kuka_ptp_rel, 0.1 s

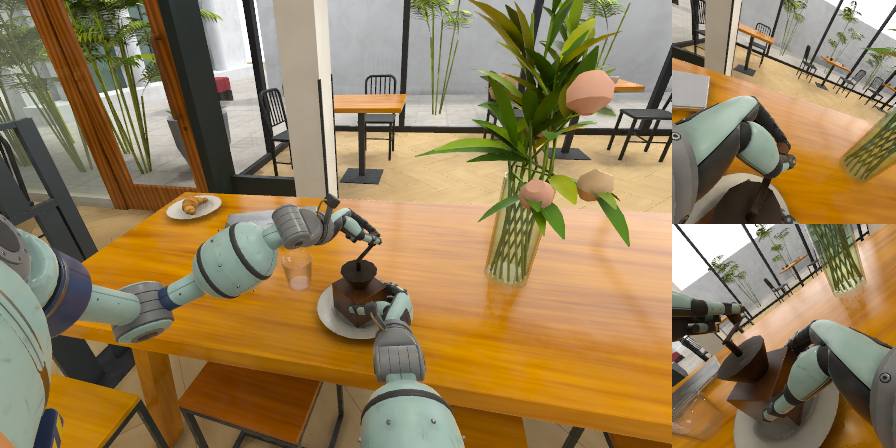R joints 42 -7 -63 62 -151 18 -101, 559 292 64, -9 91 -40, 100 10 0, 86, tips 14 -2 126, 21 100 126, 4 98 125, -12 96 122. L joints 13 36 -6 114 7 -65 102, 619 359 164, 72 -38 -58, -47 -88 0, 1, tips 16 -34 123, 17 -56 125, 6 -44 72, -10 -40 63. Torso joints 380. Camera 247 -145 561, 42 76 -50, 86 -50 -5

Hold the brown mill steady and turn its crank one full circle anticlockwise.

R: PTP_REL {A1 0.00, A2 -0.01, A3 -0.03, A4 -0.08, A5 0.03, A6 -0.07, A7 -0.03}
R: GRIP(70.8)
R: SET_ring({ring_x 0.0, ring_y -1.0, ring_z 0.3})
L: PTP_REL {A1 -2.42, A2 1.63, A3 1.52, A4 1.37, A5 1.10, A6 0.70, A7 0.65}
L: GRIP(0.5)
